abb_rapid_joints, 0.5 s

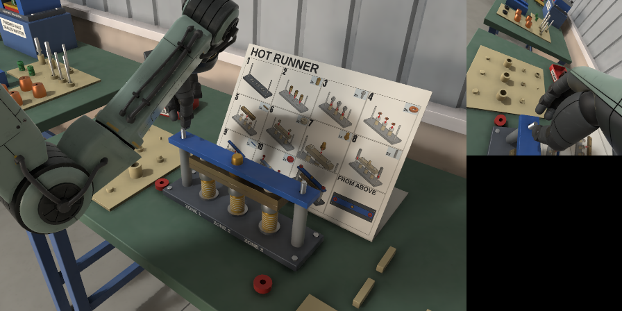R joints -33 12 112 36 -107 -54, 388 349 190, 0 0 -100, -24 97 0, 19, tips 20 37 148, 30 75 150, 8 76 150, -13 49 79. Torso joints 752. Base. Camera 341 -407 597, 16 81 -56, 98 -20 -1
MoveAbsJ [-33.2,12.3,112.2,36.5,-106.7,-54.3], vmax, fine, tool0;
g_MoveTo 19.2;
Set_thumb [19.8,37.1,148.3];
Set_index [30.3,75.3,150.0];
Set_middle [8.3,75.6,149.7];
Set_ring [-13.3,48.5,79.4];
Set_torso [752.3];
Set_base [0.0,0.0,0.0];

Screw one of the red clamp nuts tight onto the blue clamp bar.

MoveAbsJ [-40.3,7.6,119.0,27.2,-100.5,-44.4], vmax, fine, tool0;
g_MoveTo 51.8;
Set_thumb [19.8,21.0,148.3];
Set_index [30.3,92.0,149.9];
Set_middle [8.3,92.3,149.7];
Set_ring [-13.5,48.7,80.0];
